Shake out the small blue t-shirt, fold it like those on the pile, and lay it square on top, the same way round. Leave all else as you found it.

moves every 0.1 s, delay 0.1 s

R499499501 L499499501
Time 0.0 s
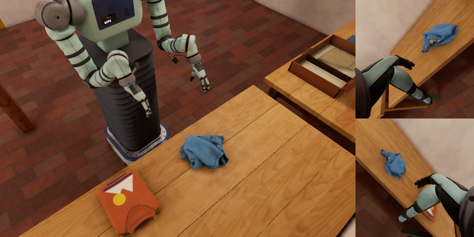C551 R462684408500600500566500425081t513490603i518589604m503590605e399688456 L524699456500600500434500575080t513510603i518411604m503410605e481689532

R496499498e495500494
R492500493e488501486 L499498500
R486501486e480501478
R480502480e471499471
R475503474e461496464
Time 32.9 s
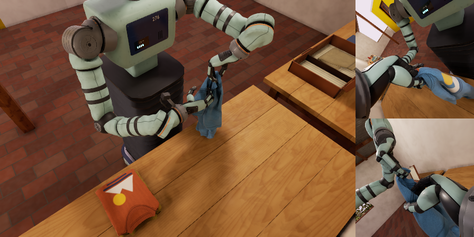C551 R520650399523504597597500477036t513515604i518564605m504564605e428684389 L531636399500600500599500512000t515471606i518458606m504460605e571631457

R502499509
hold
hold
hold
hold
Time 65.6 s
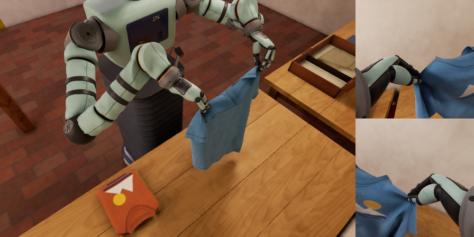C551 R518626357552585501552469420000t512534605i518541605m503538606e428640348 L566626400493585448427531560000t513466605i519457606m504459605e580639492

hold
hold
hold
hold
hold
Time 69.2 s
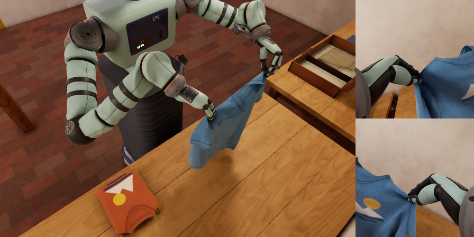C551 R523628351551586503558468425000t512534605i518541605m503538606e429641349 L572628393493586449431533564000t513466605i519457606m504459605e580641489

R518504477497492500500 L519503476500505497500
R518504477496492499500 L519503476500505497500
R517503477496492499500 L520503476500505496500
R517503477496492500500 L519504475499505496500
R518504476497493500500 L519504476499504496500
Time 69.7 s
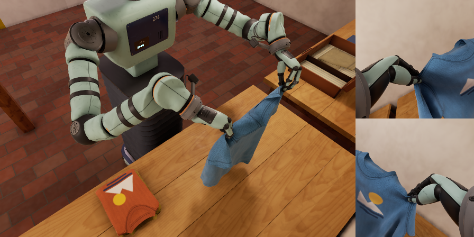C551 R534631337550586505569464437000t512534605i518541605m503538606e432642350 L583631380492587451439535571000t513466605i519457606m504459605e578641482

R518504476497493500500 L519503476500504496500
R518504477496492500500 L519503476500505497500
R518503477496492499500 L519503476499505497500
R517503476497493500500 L520503476499505497500
R517503477497493500500 L520503476500505496500
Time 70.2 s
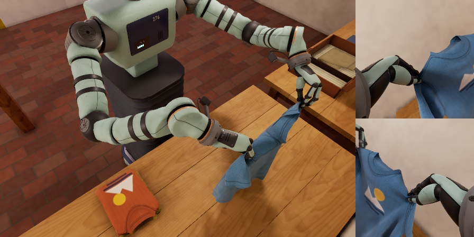C551 R544634324549587508577461450000t512534605i518541605m503538606e440638350 L594634366493587452449538577000t512466605i519457606m504459605e576638472

R516502480496493500500 L517503478500504496500
R514502482497494500500 L514502482499503497500
R510501487498496500500 L510500487499502498500
R506499493498497500500 L506499492500502498500
R502498497 L503498497
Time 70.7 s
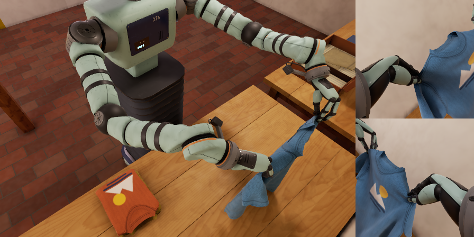C551 R552637314547588510583460460000t512534605i518541605m503538606e451632352 L603636355493588453456540580000t512466605i519457606m504459605e573632461

L500498500
hold
hold
hold
hold
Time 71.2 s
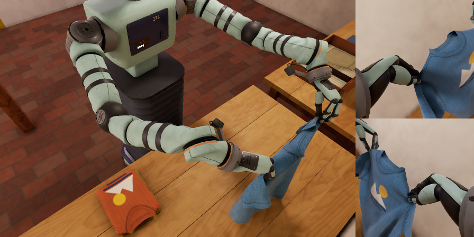C551 R553637313547588509583460461000t512534605i518541605m503538606e453631352 L604636354494588453457540581000t512465605i519457606m504459605e572631459

hold
R499498502 L499497502
L499497502t505466481
hold
hold
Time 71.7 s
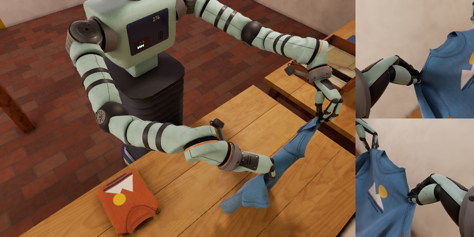C551 R553637313547588509583460461000t512534605i518541605m503538606e453631353 L604636354494588453457540581000t512465605i519457606m504459605e572631459

hold
hold
hold
hold
hold
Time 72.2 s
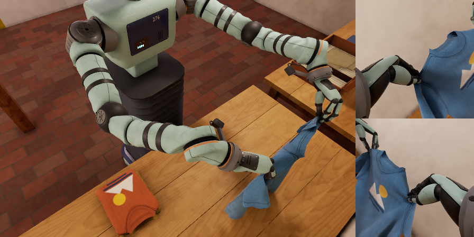C551 R553637313547588509583460461000t512534605i518541605m503538606e453631353 L604636354494588453457540581000t512465605i519457606m504459605e572631459

hold
hold
hold
L499498501
hold
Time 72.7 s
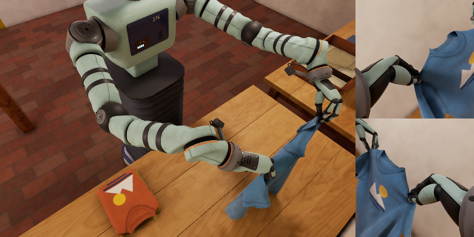C551 R553637313547588509583460461000t512534605i518541605m503538606e453631353 L604636354494588453457540581000t512465605i519457606m504459605e572631459

hold
hold
hold
hold
hold
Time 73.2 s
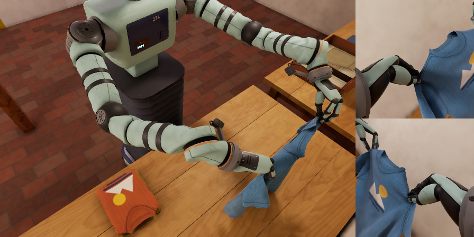C551 R553637313547588509583460461000t512534605i518541605m503538606e453631353 L604636354494588453457540581000t512465605i519457606m504459605e572631459

hold
hold
hold
hold
hold
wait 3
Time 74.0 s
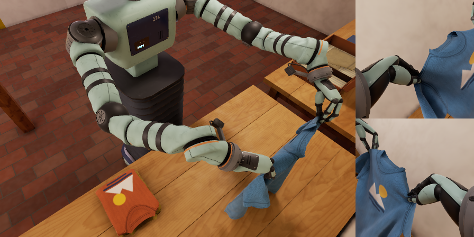C551 R553637313547588509583460461000t512534605i518541605m503538606e453631353 L604636354494588453457540581000t512465605i519457606m504459605e572631459

hold
hold
hold
hold
hold
hold
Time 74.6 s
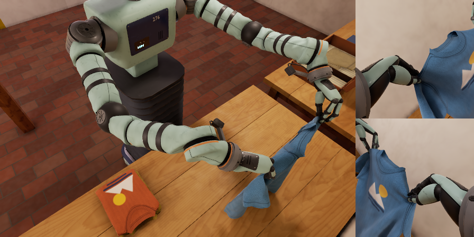C551 R553637313547588509583460461000t512534605i518541605m503538606e453631353 L604636354494588453457540581000t512465605i519457606m504459605e572631459

hold
hold
hold
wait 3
R497501503 L497501503
R495505505 L496505505
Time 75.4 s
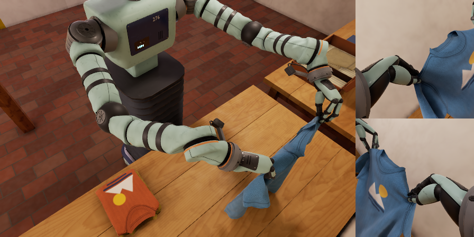C551 R553637313547588509583460461000t512534605i518541605m503538606e453631353 L604636354494588453457540581000t512465605i519457606m504459605e572631459

R494509507 L494510507
R492512509499500499500 L492513509
R490517512 L491516512499500500500
R489520514 L489519514
R488521515 L488521515
